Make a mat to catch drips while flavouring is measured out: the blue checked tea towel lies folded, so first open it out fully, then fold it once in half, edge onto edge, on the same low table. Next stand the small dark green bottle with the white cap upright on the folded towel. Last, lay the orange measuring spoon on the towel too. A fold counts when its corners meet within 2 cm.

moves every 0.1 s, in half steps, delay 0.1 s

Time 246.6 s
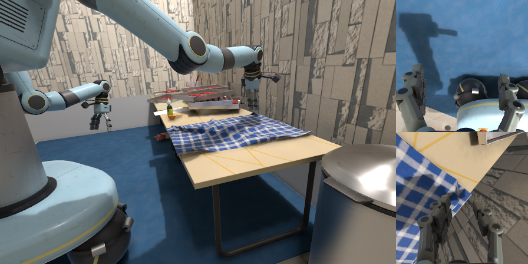C519 R563549471518592534544462581037e494493398 L368575498488597478588500452104e336523441

hold
hold
L500504500500500500500
hold
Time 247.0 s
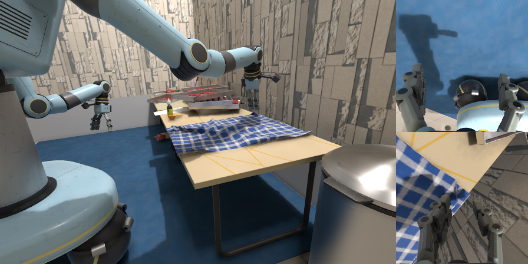C519 R563548472519592534544461581037e495498398 L368574498489597479588500452104e336527441

hold
R499508504
R499514512
R500520517
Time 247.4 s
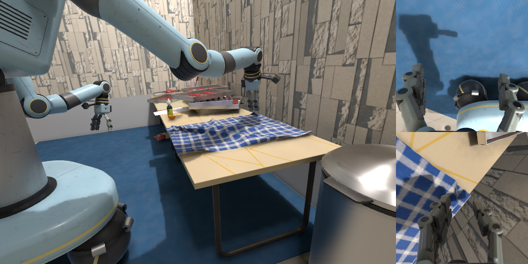C519 R563550473519592534544461581037e495497398 L368575498489597479588500452104e336527441

R500522517
R502522514
R502520511
R502518507
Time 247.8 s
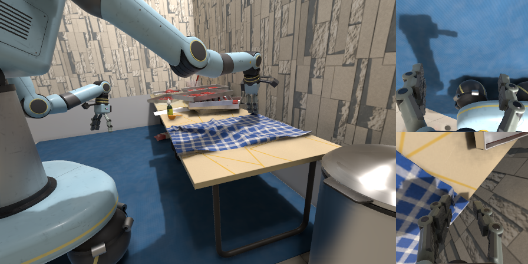C519 R563554476519592534544461581037e494495403 L368575498489597479588500452104e337527441

R502514504
R500510497
R498508493500500500491
R495506489
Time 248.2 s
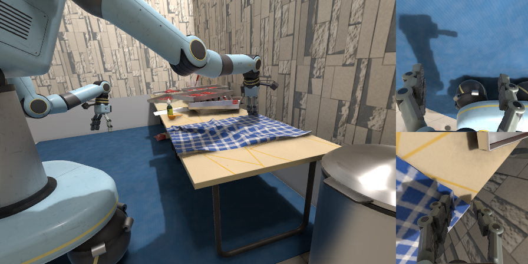C519 R563556477519592534544461581037e494495404 L368575498489597479588500452104e336527441

R494506491500500500482
R496506492
R496508492500500500491
R494508491
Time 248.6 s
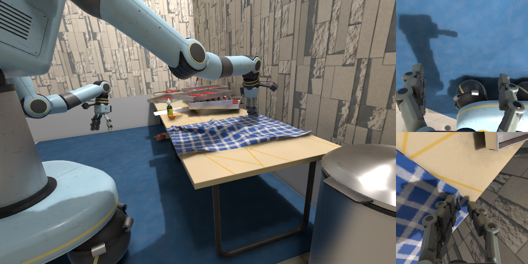C519 R563557475519592534544461581019e493497402 L368575498489597479588500452104e336527441

R496506492
R496504495
hold
R500502500
